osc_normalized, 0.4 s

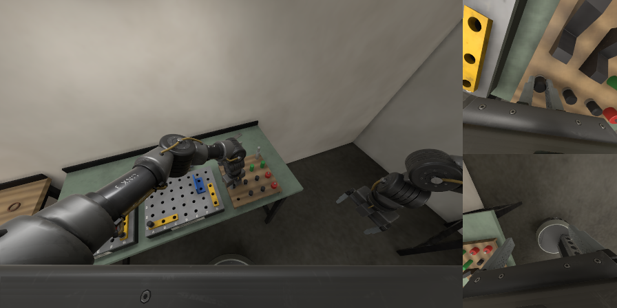R 309 -451 226, 0 0 -100, -91 -42 0, 110. L 515 -12 60, 0 0 -100, 58 -81 0, 22. Base. Head 0 51. Camera 127 -1 811, 63 0 -78, 0 -100 0

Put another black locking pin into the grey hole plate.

[0.000, 0.000, 0.000, 0.000, 0.000, 0.000, -1.00, -0.053, 0.088, 0.337, 0.000, 0.000, 0.000, 0.84, 0.000, 0.000, 0.000, 0.000, 0.000]
